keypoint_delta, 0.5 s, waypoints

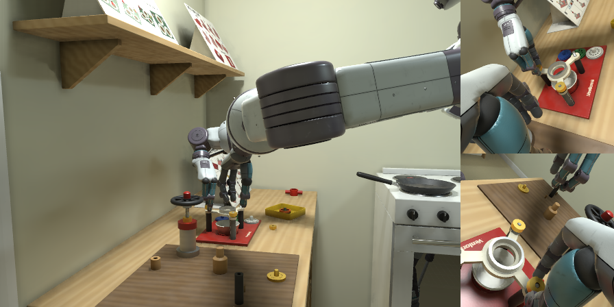R -81 345 1337, -2 100 -1, 15 0 -99, 9, tips 22 38 153, 23 78 155, 9 55 79. L 18 268 1112, 0 100 0, 52 0 -85, 49, tips 21 -23 153, 30 -93 155, 6 -93 154. Base. Camera 457, 0 12 99, 100 1 0

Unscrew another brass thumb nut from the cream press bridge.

R499501501505500493503500511t499511497i502485496m500500500 L500500501503500497498500504t500500500i500501500m500501500 B500500500
